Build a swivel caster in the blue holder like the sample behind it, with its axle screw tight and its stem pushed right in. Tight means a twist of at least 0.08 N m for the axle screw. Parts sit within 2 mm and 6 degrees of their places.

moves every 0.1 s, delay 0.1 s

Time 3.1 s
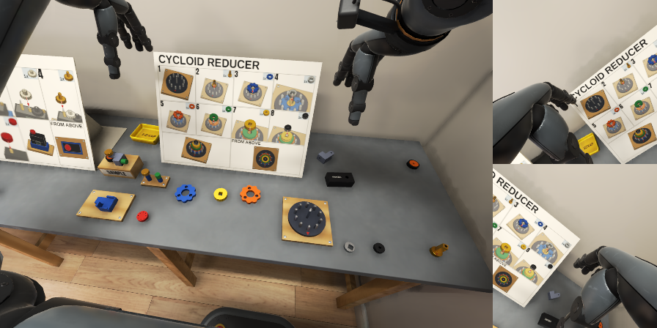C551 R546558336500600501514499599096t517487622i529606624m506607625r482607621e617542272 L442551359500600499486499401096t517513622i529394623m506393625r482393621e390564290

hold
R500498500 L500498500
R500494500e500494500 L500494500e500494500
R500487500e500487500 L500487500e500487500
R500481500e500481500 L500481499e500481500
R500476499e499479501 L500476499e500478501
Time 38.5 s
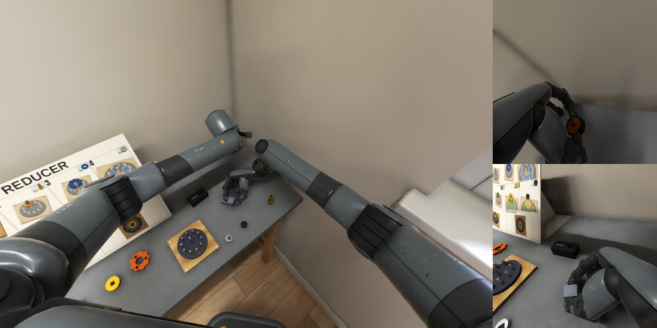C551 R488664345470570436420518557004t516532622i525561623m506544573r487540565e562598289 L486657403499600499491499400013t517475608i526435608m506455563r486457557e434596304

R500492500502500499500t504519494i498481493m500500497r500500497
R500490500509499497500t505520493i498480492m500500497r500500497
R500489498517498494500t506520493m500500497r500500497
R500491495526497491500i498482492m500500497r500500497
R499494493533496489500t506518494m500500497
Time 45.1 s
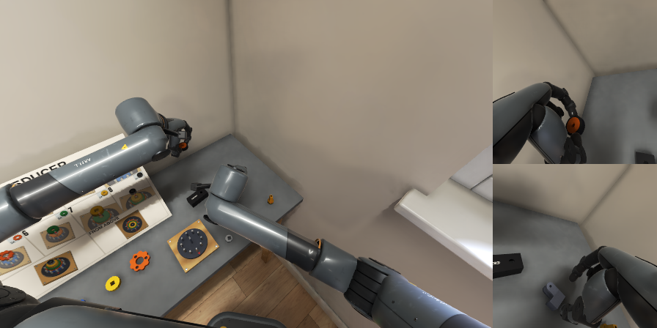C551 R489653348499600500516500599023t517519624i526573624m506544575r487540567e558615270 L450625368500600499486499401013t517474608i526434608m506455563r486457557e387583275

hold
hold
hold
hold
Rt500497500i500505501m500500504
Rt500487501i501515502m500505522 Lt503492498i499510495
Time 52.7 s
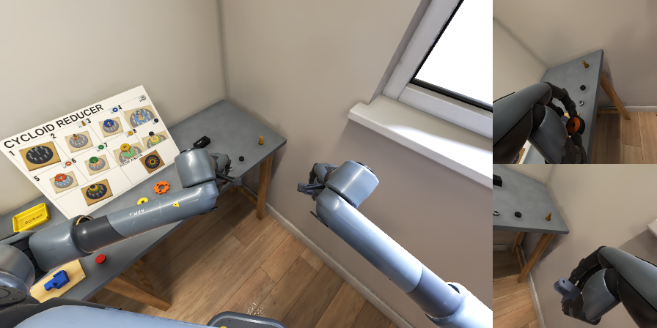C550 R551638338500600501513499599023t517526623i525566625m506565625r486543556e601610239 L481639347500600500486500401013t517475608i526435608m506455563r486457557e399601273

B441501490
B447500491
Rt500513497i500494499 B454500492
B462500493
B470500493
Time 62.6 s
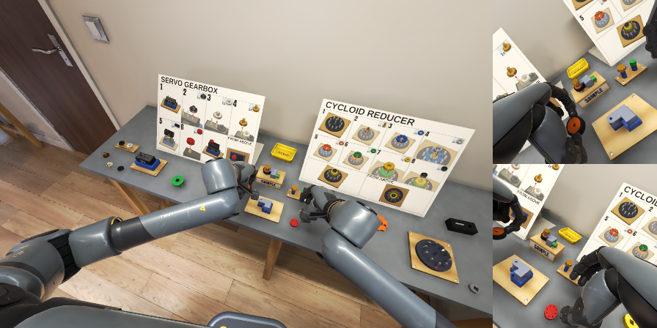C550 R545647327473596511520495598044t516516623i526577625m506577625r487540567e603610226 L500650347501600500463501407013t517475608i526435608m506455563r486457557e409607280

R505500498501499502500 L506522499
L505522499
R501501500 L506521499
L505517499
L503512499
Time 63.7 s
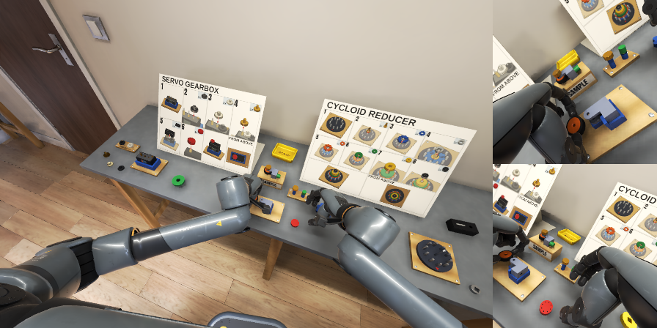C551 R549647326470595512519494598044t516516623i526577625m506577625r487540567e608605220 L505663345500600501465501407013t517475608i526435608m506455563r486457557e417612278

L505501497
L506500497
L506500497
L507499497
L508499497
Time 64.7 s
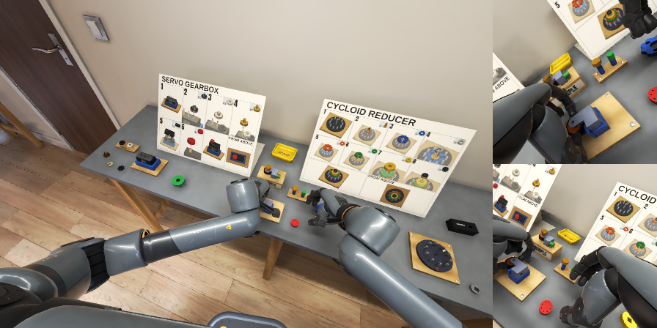C551 R549647326470595512519494598044t516516623i526577625m506577625r487540567e608605220 L512664342500600499465499407013t517475608i526435608m506455563r486457557e421614279

hold
hold
L500500500
L500500501
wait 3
Lt501497499i500503499
Lt500500501i500501500
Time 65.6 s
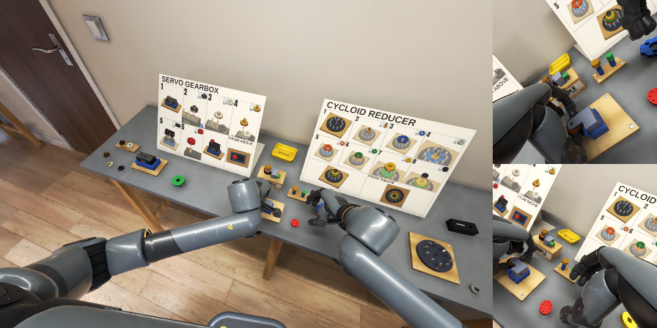C551 R549647326470595512519494598044t516516623i526577625m506577625r487540567e608605220 L512664343500600499464499407013t517475608i526435608m506455563r486457557e422614279

Lt500501500i500499500
Lt500502500i500499500
Lt500502499i500498499
Lt500503500i500497500
Lt500509500i501491500m500501504r500501504
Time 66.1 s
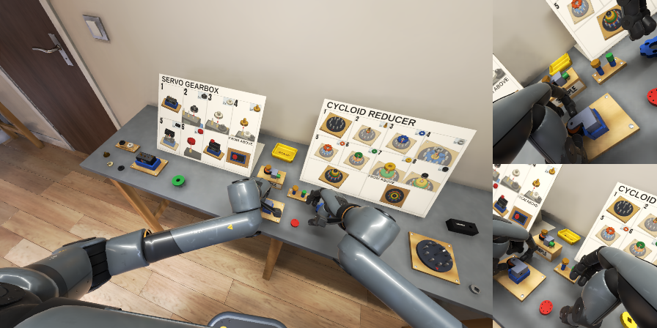C551 R549647326470595512519494598044t516516623i526577625m506577625r487540567e608605220 L512664343500600499464499407016t517477608i526433608m506455563r486457557e422614279

Lt500507500i501491501m500502507r500502506
Lm500501508r500502507
Lm500500506r500501505
Lm500499505r500500504
hold
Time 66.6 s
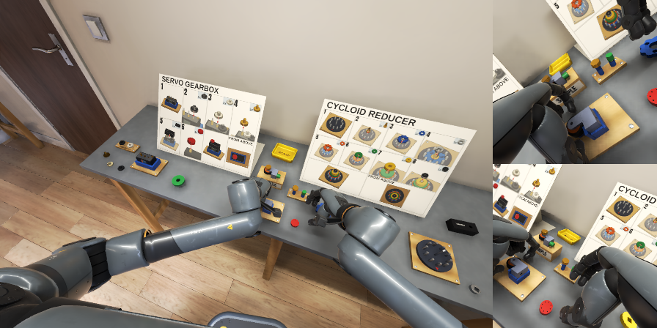C551 R549647326470595512519494598044t516516623i526577625m506577625r487540567e608605220 L512664343500600499465499407028t517484608i527423609m506457571r487460563e422614279

L500497500m500500502
L499491499
L500482498e496495506
L501472496
L502468494
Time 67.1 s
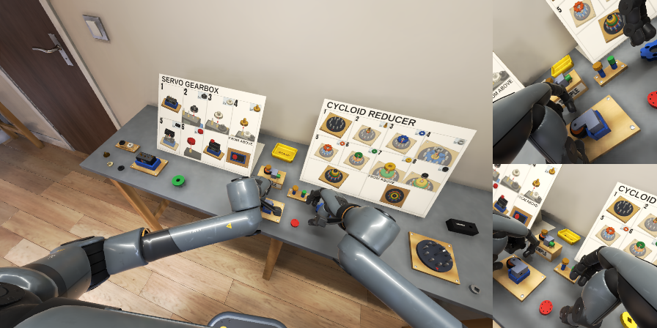C551 R549647326470595512519494598044t516516623i526577625m506577625r487540567e608605220 L512661342500600499465499406028t517484608i527423609m506456575r487459566e421613280

L502472491
L503482492
L502491496
hold
hold
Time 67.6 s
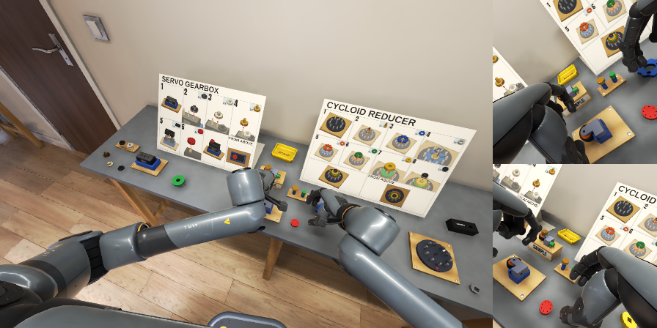C551 R549647326470595512519494598044t516516623i526577625m506577625r487540567e608605220 L513648339500600499465500407028t517484608i527423609m506456575r487459566e421612282

hold
Lt500500501i500499502m500500501
Lt500504507i500493509m500499511
Lt500513514i501482515m500485534
Lt500524513i502477512m500456546
Lt500524506i501483505m500442536
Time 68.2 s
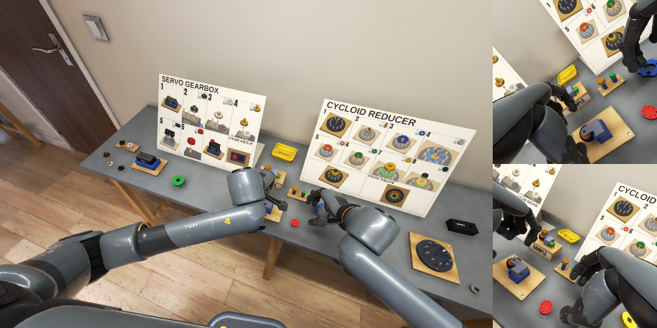C551 R549647326470595512519494598044t516516623i526577625m506577625r487540567e608605220 L513648339500600499464499407038t517489616i527414619m506455589r487459566e421612282

Lm500456515
Li500496499m500475502
Lm500490499
Lm500494500
Li500499500
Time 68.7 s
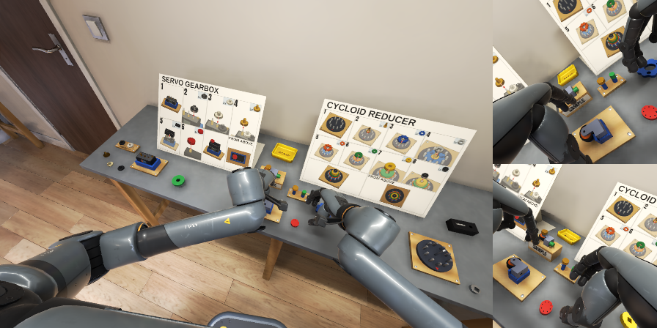C551 R549647326470595512519494598044t516516623i526577625m506577625r487540567e608605220 L513648339500600499464499407096t517513622i529395624m506395625r487459566e421612282

hold
hold
L509498504500506501500t500495502i500501501m500501500
L520497510500514501500t500487502i499506501m500507500
L537498518500525500500t500482502i499511501m500512500
L550500524500533500500i499513500m500512500
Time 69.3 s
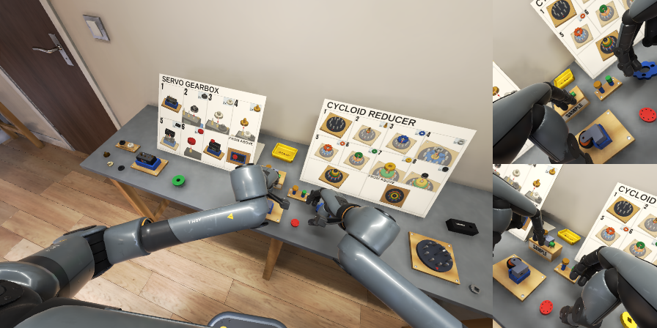C551 R549647326470595512519494598044t516516623i526577625m506577625r487540567e608605220 L517648341499600499456499410096t517508623i529397624m506395625r487459566e423610285

L553502526500534500500t500490500i499511500m500512500
L546506523500528499500t500490500i499511500m500512500
L532512516500517499500t500488500i499512500m500512500
L519517509501507499500t500494500i499511500m500512500
L508517504i500504500m500510500
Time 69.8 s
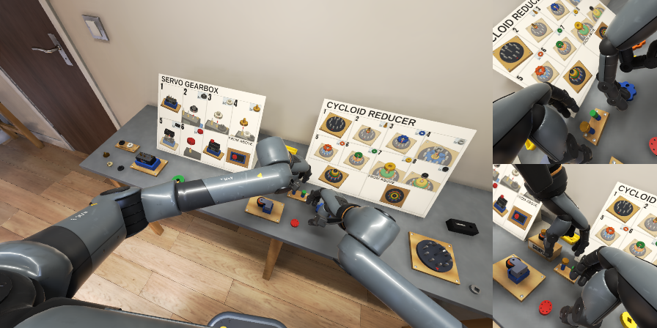C551 R548647325470595512519494598044t516516623i526577625m506577625r487540567e608605219 L540651352498600499418498443055t517487624i527417625m506415625r487459566e439601301

L502515501500500499500t500498500i500504500m500505500
L500512501m500503500
L499508500t500501500i500501500m500501500
L500504499t500493499i500504499m500505499
Lt500498500i500501500m500501500
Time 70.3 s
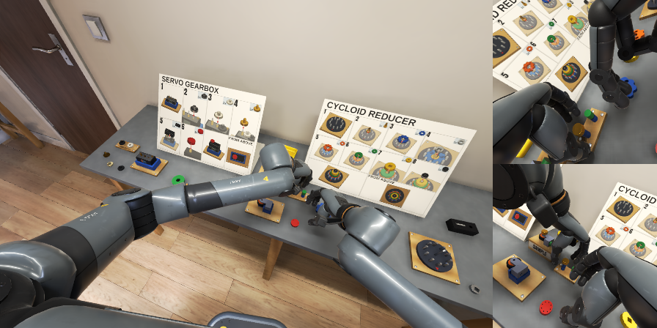C551 R549647325470595512519494598044t516516623i526577625m506577625r487540567e608605220 L542658354499600499417499444043t517484624i526424625m506424625r487459566e442602300

Lt500493499i500504500m500503500
Lt500501500i500499500m500498500
Lt500498500i500502500m500502500
L499500501t500494500i499507500m500508500
Lt500488500i499511500m500512500
Lt500492500m500508500
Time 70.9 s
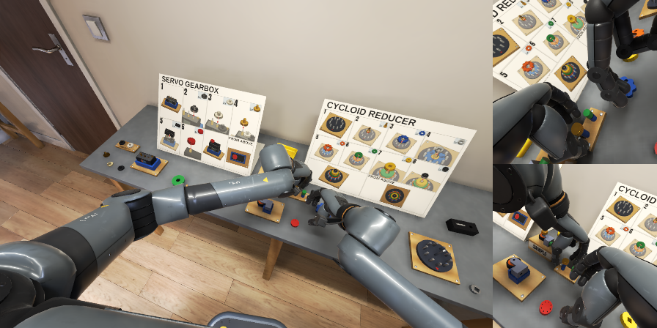C551 R549647326470595512519494598044t516516623i526577625m506577625r487540567e608605220 L542658354499600500417499444033t517478624i526428625m506429625r487459566e442603300

L500500500t501491498i500504499m500503499r500500499
Lt499500500i500502500m500502500r500501500
Lt500498500m500502500
Lt501486495i499509497m500508497r500500499
Lt503475491i499513496m500511495r500500497
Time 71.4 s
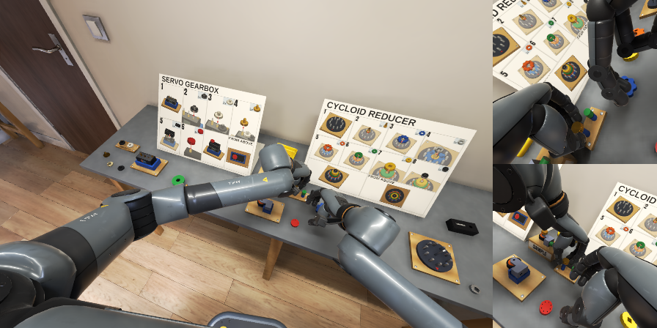C551 R549647326470595512519494598044t516516623i526577625m506577625r487540567e608605220 L542658354499600500417499444016t517470623i525437625m506438624r487460566e442603300

L500497500t502484494i499509497m500506497
L500492500t503483494i499510497m500506498r500500497
L500487500r500500497e496494505
L499484500t502484495
L498481499t502486495i499510497m500505498r500500497
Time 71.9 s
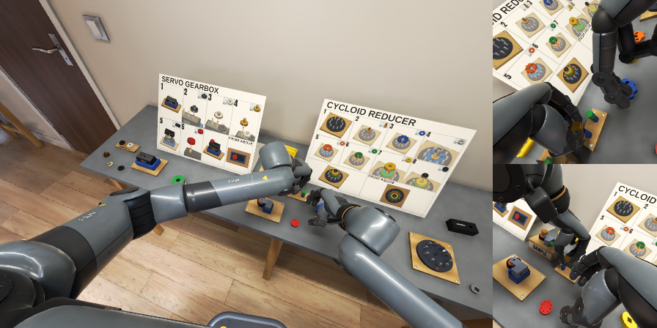C551 R549647326470595512519494598044t516516623i526577625m506577625r487540567e608605220 L542655354499600500417499444010t517466622i525437624m506441623r487460562e441602301

L497479497t502487496i499509497
L496482497t502488496i499508497m500504498r500499497
L495487498t502489496
L497493499t502489497m500503499r500499498
Lr500499499
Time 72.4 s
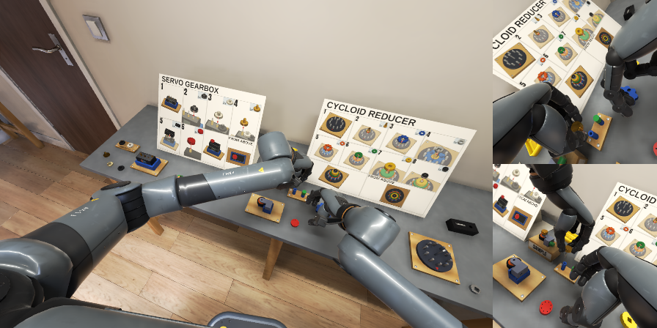C551 R549647326470595512519494598044t516516623i526577625m506577625r487540567e608605220 L540646353499600500417499444011t516467622i525438624m506441623r487459558e438599303

Lt502487496m500504498r500499499
Lr500499499
Rt501501500 Lt502485495i499510497m500506497
Rt516508501i501511500m500504501r500500501 Lm500506498
Rt541527494i503532495m500517502r500499515
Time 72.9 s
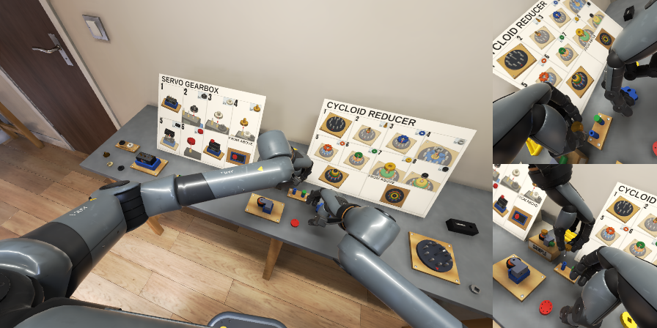C551 R549647326470595512519494598044t516516623i526577625m506577625r487540567e608605220 L540646353499600500417499444011t516467623i525438624m506441623r486458556e438599303

Rt552548479i506553482m500551495r499526546
Rt537563462i505548477m500566480r494577546
Rt502564456i504533478m500548481r492597517
Rm500526481r493576488
Rt490516488i501505495m500505495
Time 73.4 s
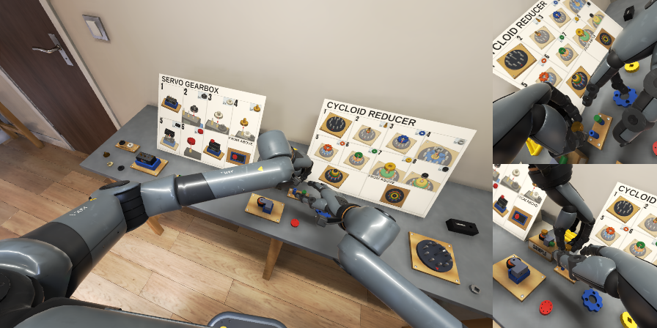C551 R549647326470595512519494598041t575582589i532636604m506642612r482607620e608605220 L540646353499600500417499444011t516467623i525438624m506441623r486458556e438599303

Rt494502501i500497503m500493506r499510492
Rt496492510i499491509m500446521r502478513
Rt488486515i498479517m500403497r507424512
Rt479482515i497476517m500407456r508400475
Rt478485509i498481512m500446442r505427442
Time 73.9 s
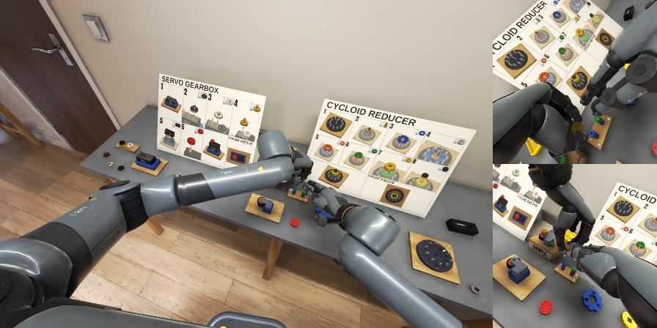C551 R549647326470595512519494598002t558593585i532632608m506593626r482610618e608605220 L540646353499600500417499444011t516467623i525438624m506441623r486458556e438599303

Rt486491504i499489505
Rt494495502i499494502
Rt498498501m500500494r500501493
R498500500500500501500m500501496 L499499499
R491503497501502507500t499499501r500500499 L493500497t503486496m500505498
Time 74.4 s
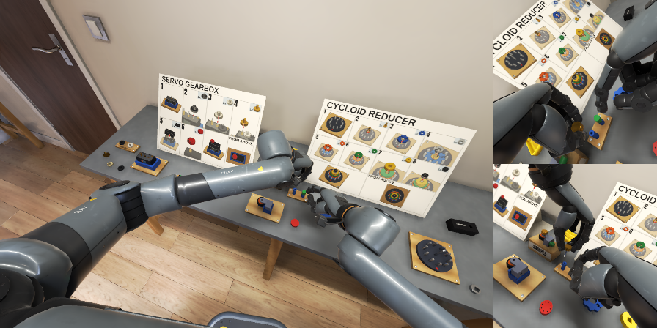C551 R549647326470595512519494598000t537578595i530610620m506539567r487538560e608605220 L540646353499600500417499444011t516467623i525438624m506441623r486458556e438599303

R480506494503504515500t499499499 L486501494501500499500
R465511491505507527500 L475501490
R454515489507508535500 L466501487501500499500t502488496i499509498m500504498
R452518490507508534500 L462501486t502487496
R457518493506507527500 L462501486500500499500t502486495m500505498
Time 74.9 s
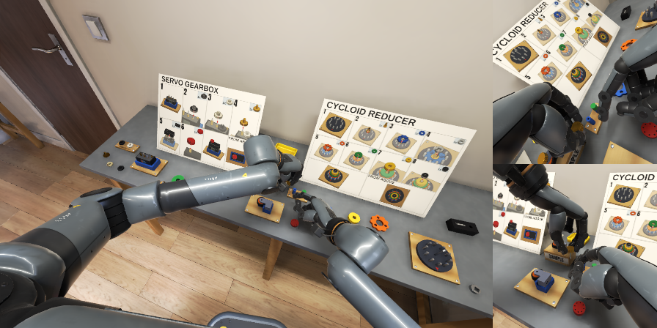C551 R534651323440577521529497596000t535577594i530610620m506540565r487538559e595612208 L530646349500600501417501444011t517467623i525438624m506441623r486458556e427601299

R468518498504504516500 L468503489500500499500t502485495i499510497
R479517502501502507500 L475506491t502486495
R489515503 L483508494500500500500t501490497i499508497m500503499
R495513502500500500500 L489508496t501493498i499507498m500502499
R498510500 L493506498i500506498
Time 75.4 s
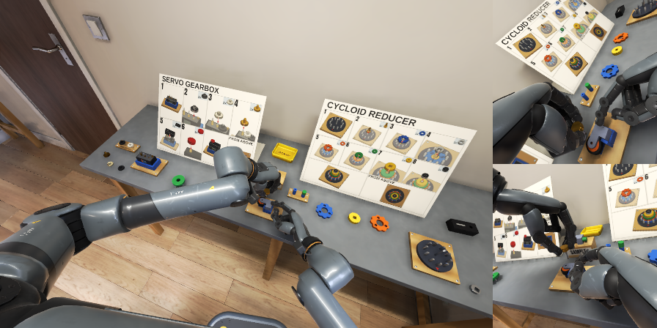C551 R518659322423557529536500593000t535577594i530610620m506540565r487538559e577619202 L515648343502600502417503444011t517467623i525438625m506441623r486458556e413601290

R499508499 L495504499
R500507500i500498501 L497502500
hold
R501506500
Ri500496502 Lt501491498i499507498
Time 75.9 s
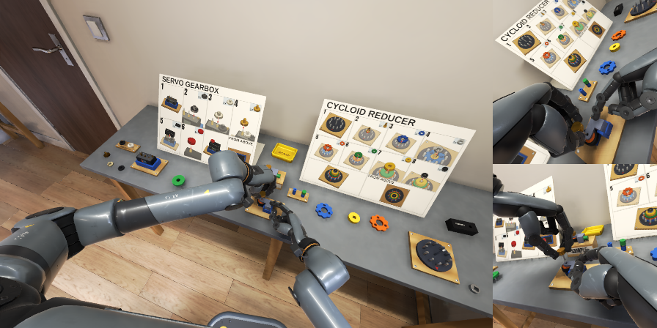C550 R517661323423556531536497593000t535577594i530613619m506540565r487538559e575620202 L513650343502600502417503444011t517467623i525438625m506441623r486458556e411601289

Ri500495502
hold
Ri499494502
Ri499494503 L500500502
Ri499494503 Lt502492497i500506498
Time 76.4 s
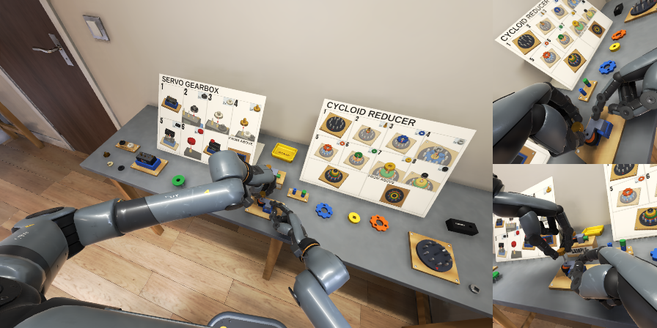C550 R517661323423556531536497593000t535577594i530612620m506540565r487538559e575620202 L513650343502600502417502444011t516467623i525438625m506441623r486458556e411601289

Ri499493503 Lt501493498m500502500
Lm500501500
Lt501491498m500502499
L500501500i499507498
L499501499499500500500
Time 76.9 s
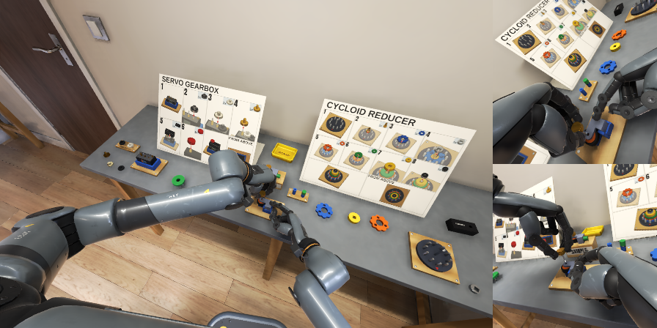C550 R517661323423556531536497593000t535577594i530611620m506540565r487538559e575620202 L513650343502600502417502444012t516468623i525438624m506441624r486458556e411601289

Ri499493502 Li500506498
hold
L500501500
Lt502492498
hold
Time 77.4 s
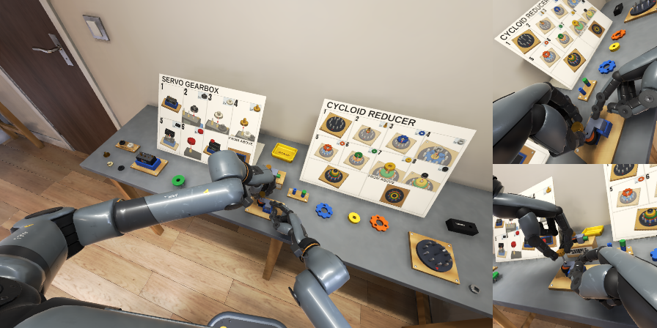C551 R517661323423556531536497593000t535577594i530611620m506540565r487538559e575620202 L512650342502600501417502444011t516467623i525438624m506441624r486458556e411601289

Ri499492502
hold
hold
Ri499492503 L501501501502500501500
Ri499491503 L501502501
L501503500
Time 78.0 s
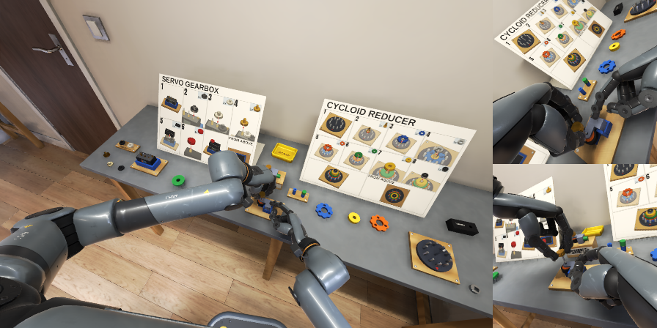C551 R517661323423556531536497593000t535577594i530611620m506540565r487538559e575620202 L513650343501600502417502444012t517468623i525438624m506441623r486458556e411601289

Ri499491503 L500503500
L499503500
L499503501
hold
hold
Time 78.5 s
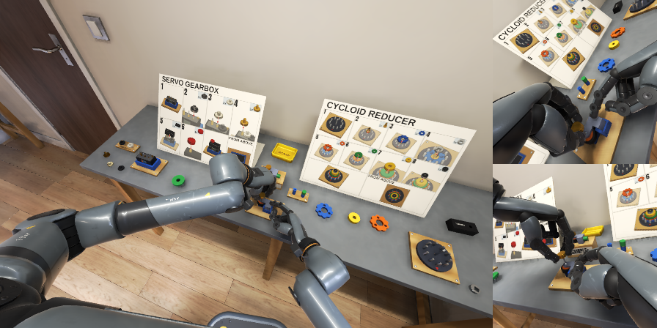C551 R517661323423556531536497593000t535577594i530611620m506540565r487538559e575620202 L513652342501600503417502444012t517468623i525438624m506441623r486458556e411602288

Ri499490504
L500500500
hold
Ri499491503
Ri499492503 L500503501499500500500
L500506501498500501500
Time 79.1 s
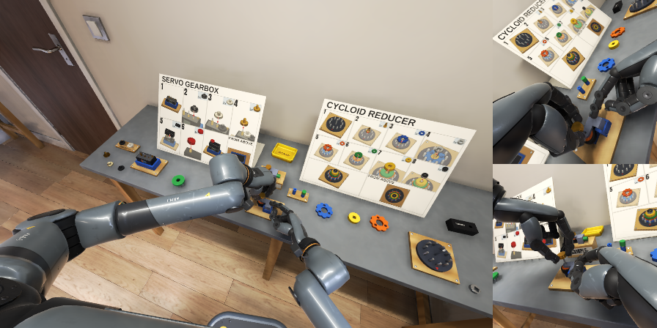C551 R517660323423556531536497593000t535577594i530610621m506540565r487538559e575620202 L513652342501600503417502444012t517468623i525438624m506441623r486458556e411602288

Ri499492502 L501508501
Ri499491502 L501508501
L500507501
L500504500500501500500
L500502500500505500500
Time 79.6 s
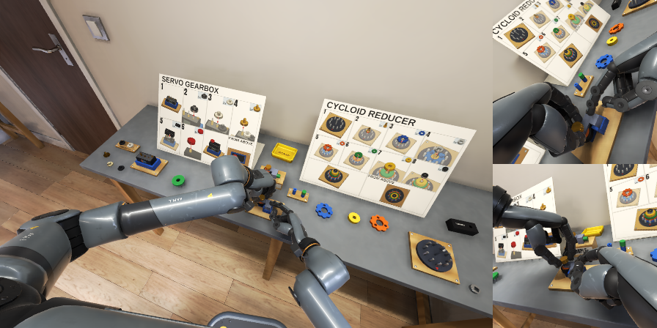C551 R517660323423556531536497593000t535577594i530610620m506540565r487538559e575620202 L513655343500600501417500444012t517468623i525438624m506441623r486458556e412602288

L500502501500510500500t501490497i500507498e496488510
L500501501500516500500t501488496m500503499
L500501501500521500500t501486496i499508498
L500501501499527500500m500504499
L501500501499531500500t501488496m500503499
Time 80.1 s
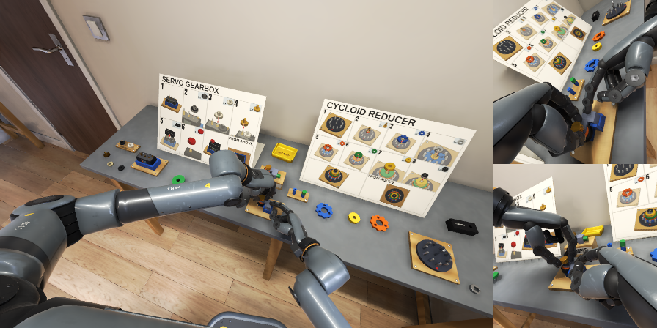C550 R517661323423556531536497593000t535577594i530610620m506540565r487538559e575620202 L513656343500600502407501464011t517467623i525438624m506441623r486458556e411595294

L501501501500532500500t502487496m500504499
L501501500500532500500t502489497m500503499
L501501500499533500500i500507498m500502499
L501501500499533500500t501490497
L500501500499533500500t501491497i500506498
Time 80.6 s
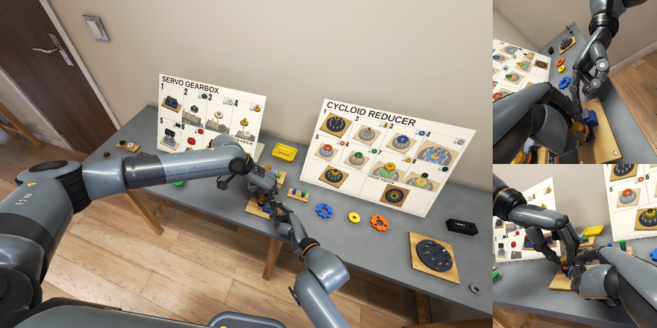C550 R517660323423556531536497593000t535577594i530610620m506540565r487538559e575620202 L513655343501600502402501521011t516467623i525438625m506441624r486458556e416585305

L500501500500533500500m500501500
Ri499492503 L500501500500533500500
L500501501500533501500t502488497i500507498m500503499
L501501501500533501500t502486496i499508498m500504499
L501501501500533501500m500504498
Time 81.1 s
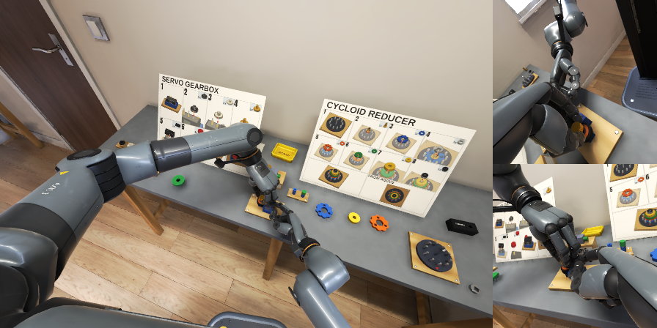C550 R517660323423556531536497593000t535577594i529610621m506540565r487538559e575620202 L513655343502600501432501573011t516468623i525439624m506441624r486458556e431584311

L500501500500532501500
L500501501500532500500t502488497i500507498m500503499
L500502501500529500500t502489497m500502499
L500502501501525501500t502490497i500506498
Ri499493502 L500501501501518501500t502492497i500505498m500501499
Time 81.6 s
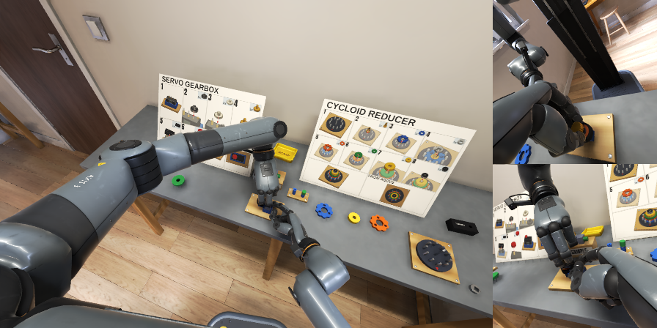C551 R517660323423556531536497593000t535577594i529609621m506540565r487538559e574620202 L513655343502600499484501599011t516468623i525439625m506441624r486458556e448582315

L499501501501513501500t502492498m500501500e512495502
L499501501500507500500t501491498
Lt501490497i500506498
Lt502488497i499507498m500503499
Lt502488496m500504498
